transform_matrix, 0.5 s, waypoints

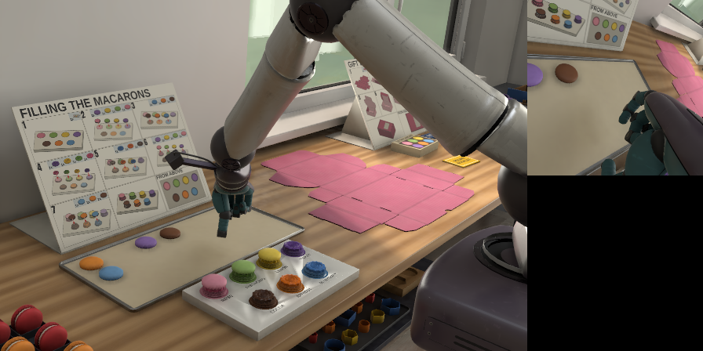R 630 -45 69, 0 0 -100, 64 -77 0, 32, tips 16 14 108, 16 79 109, 7 44 74, -10 40 66, -22 40 59. Camera -111 797 599, 57 -74 -34, -77 -63 7
matrix: 0.770 0.638 -0.004 0.630 0.638 -0.770 -0.001 -0.045 -0.003 -0.002 -1.000 0.069; gripper: 0.032; thumb: 0.016 0.014 0.108; index: 0.016 0.079 0.109; middle: 0.007 0.044 0.074; ring: -0.010 0.040 0.066; little: -0.022 0.040 0.059

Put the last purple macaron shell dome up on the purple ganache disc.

matrix: 0.776 0.631 0.001 0.766 0.631 -0.776 -0.007 0.011 -0.004 0.006 -1.000 0.049; index: 0.015 0.079 0.109; little: -0.021 0.039 0.059
